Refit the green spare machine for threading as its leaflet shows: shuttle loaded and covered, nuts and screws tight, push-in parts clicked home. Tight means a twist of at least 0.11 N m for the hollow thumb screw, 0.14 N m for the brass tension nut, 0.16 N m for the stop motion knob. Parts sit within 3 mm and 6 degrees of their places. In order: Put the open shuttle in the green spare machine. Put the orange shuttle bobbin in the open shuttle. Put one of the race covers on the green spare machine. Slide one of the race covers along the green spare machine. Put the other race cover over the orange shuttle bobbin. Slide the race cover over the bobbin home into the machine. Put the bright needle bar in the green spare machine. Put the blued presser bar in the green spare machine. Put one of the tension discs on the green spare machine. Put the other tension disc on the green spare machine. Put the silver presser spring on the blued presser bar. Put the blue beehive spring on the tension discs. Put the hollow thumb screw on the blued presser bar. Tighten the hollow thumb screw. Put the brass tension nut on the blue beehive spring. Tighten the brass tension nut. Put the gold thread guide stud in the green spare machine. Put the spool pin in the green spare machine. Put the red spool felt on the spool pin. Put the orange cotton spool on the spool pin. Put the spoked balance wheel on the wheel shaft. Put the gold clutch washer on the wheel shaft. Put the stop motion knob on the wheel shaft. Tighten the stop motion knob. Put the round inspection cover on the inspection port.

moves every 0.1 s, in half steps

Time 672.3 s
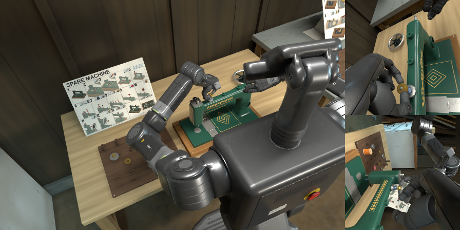C548 R562690449446568549422481440010t515529624i515564625m506543575r490540566l478539559e664677396 L523701453501600500435500424006t517469607i518439608m507456570r490459563l478460556e457677380

L498500498t497492497i503508497
Lt497491497i504508497
Lt497490497i503508497
Lt498490497i502509497
Lt499490497
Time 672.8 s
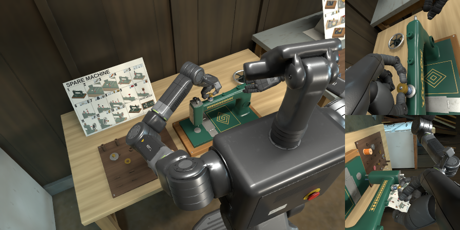C548 R562690449446568549422481440010t515529624i515564625m506543575r490540566l478539559e664677396 L523701453501600500435501424003t510467608i526442608m507456570r490459563l478460556e457678380

Lt497498499i502502499
Lt496500499i502498499
Lt496502499i503496500
Lt499502499i501496500
Lt505503500i497495500
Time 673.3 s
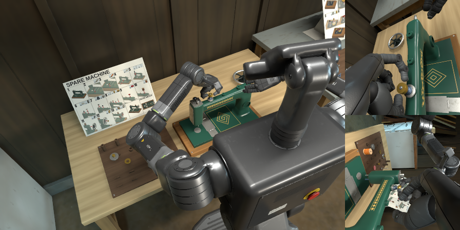C548 R562691449446568549422481440010t515529624i515564625m506543575r490540566l478539559e664677396 L523701454501600500435500424005t505468606i529439608m507456570r490459563l478460556e457678380

Lt510504500i491495500
Lt512503500i489496500
Lt509501500i492499500
Lt505497499i497504499
Lt501493498i500509498
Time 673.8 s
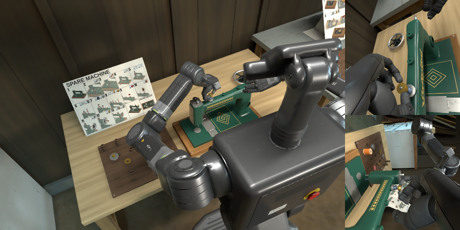C548 R562690449446568549422481440010t515529624i515564625m506543575r490540566l478539559e664677396 L523701454501600500435500424009t519470606i518437608m507456570r490459563l478460556e457678380

Lt500491498i501510498
Lt498493498
Lt498493498
Lt497493497i502507497
Lt497492497i503508496
Lt496492497i504508496
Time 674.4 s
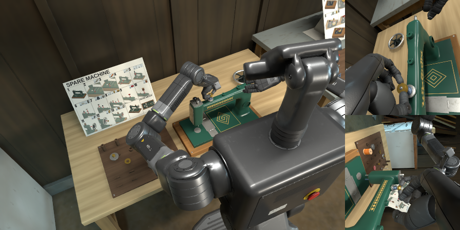C548 R562690449446568549422481440010t515529624i515564625m506543575r490540566l478539559e664677396 L523701453501600500435500424006t516469607i518439608m507456570r490459563l478460556e457677380

Lt497491497i504509496
Lt497490497i503509497
Li501509497
Lt500490497
Lt497499500i502500500
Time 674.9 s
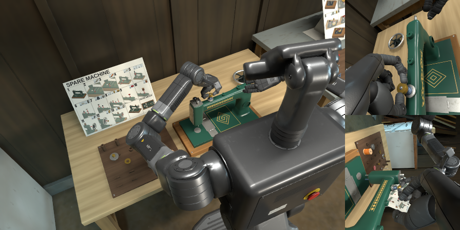C548 R562690449446568549422481440010t515529624i515564625m506543575r490540566l478539559e664677396 L523701453501600500435500424002t508466607i527442608m507456570r490459563l478460556e457678380

Lt496502500i503497500
hold
Lt502503500i499495500
Lt508503500i493495500
Lt513503500i489495500
